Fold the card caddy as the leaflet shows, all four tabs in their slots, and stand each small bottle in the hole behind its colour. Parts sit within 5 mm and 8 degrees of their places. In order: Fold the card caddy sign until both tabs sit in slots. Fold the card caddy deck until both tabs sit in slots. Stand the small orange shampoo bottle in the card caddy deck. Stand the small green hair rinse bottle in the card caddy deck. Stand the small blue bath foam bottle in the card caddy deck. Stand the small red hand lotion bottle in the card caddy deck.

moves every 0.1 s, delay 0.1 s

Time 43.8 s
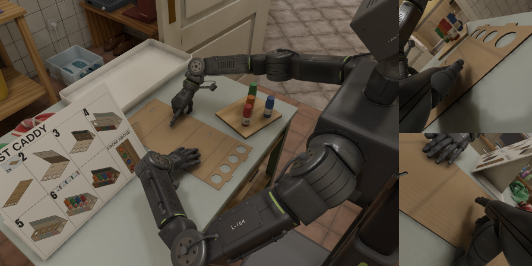C546 R488704473496600495435494424052t512514590i523621581m505537563r492534556l482533550e571643472 L490709411511598515441519421024t546413562i523383586m504370583r486382586l466397571e503664322

Lm500502503
hold
Lr500507506
hold
R501499499501500501500 Lr499506506
R501497499502500502500
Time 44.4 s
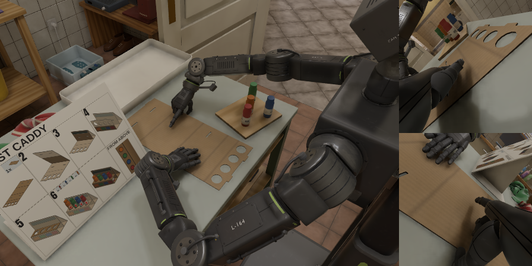C546 R488704473496600495435494424052t512514590i523621581m505537563r492534556l482533550e571643472 L490709411511598516441519422023t546413562i523383586m504371585r486383587l466397571e503664322

R501496499503500504500 Lr499506506
R501495498504500505500
R502495499504500505500 Lr499505504
R502494499504500505500 Lr499502501
R502495500504500506500 Lr499499498
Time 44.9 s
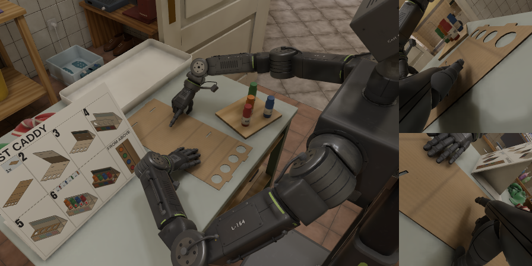C546 R488702472491600500435494424051t513515591i523621581m505537563r492534556l482533550e575643476 L490709411511598516441519422023t546413562i522383586m504371585r486382587l466397571e503664322

R502494499504500506500e512496512 Lr499500499
R502495498504500506500 Lr500502501
R503494499504500506500 Lr500504504
R503495499504500506500 Lr501506506
R503495499504500505500 Lr501506506
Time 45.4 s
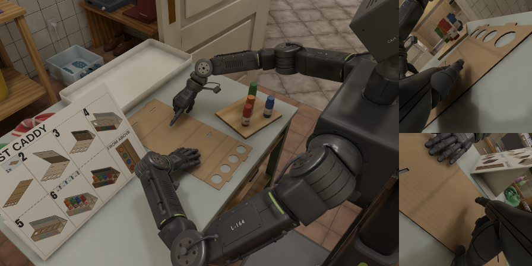C546 R488700472483598506436494424050t513516590i523621581m505537563r492534556l482533550e580641481 L490709411511598515441519421024t546413562i523382585m504371585r486382585l466397571e503664322

R502496499503500505500 Lr501505506
R502496499502500504500
R501498499502500503500 Lr501506506
Lr500506505
R501499500 Lr500502501
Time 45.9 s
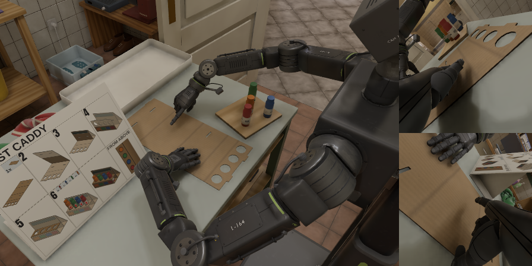C546 R488699472478597510436493423050t513516590i523621581m505537563r492534556l482533550e583641484 L490709411511598516441519421023t546413562i523383585m504371585r486382586l466397571e503664322

Lr499500499
hold
Lr499503502
R501495500 L502502499r499505504
R501488500 L503502497r500506505
R500480500 L504502496r500506507
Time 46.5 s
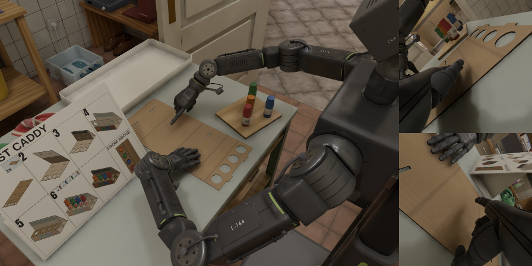C546 R488699472477597511436493423050t513516590i523621581m505537563r492534556l482533550e583641484 L490709411511598515441519421024t546413562i523382585m504371585r485382585l466397571e503664322

R500474499 L506503495r501505506
R500475497499504500500 L507503494r503505506
R499479496497509499500 L509503493r505507506
R499485494496514499500e502487505 L509502493r505506505
R498489493495518499500 L510503493r505501501
